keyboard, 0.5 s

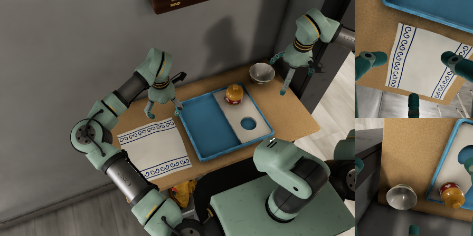R 366 807 699, -1 100 7, -100 0 -9, 142, tips 0 -82 147, 71 41 147, -71 41 147. L -92 838 587, -2 100 3, 92 3 -39, 82, tips 0 50 147, 43 -24 147, -42 -24 147. Base. Camera 1006, -4 84 54, 100 5 0

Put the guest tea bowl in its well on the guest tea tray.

L> a62 r2 s9 k1 q10 l1 x5 thumb 0 -2 0 index -3 1 0 middle 2 1 0
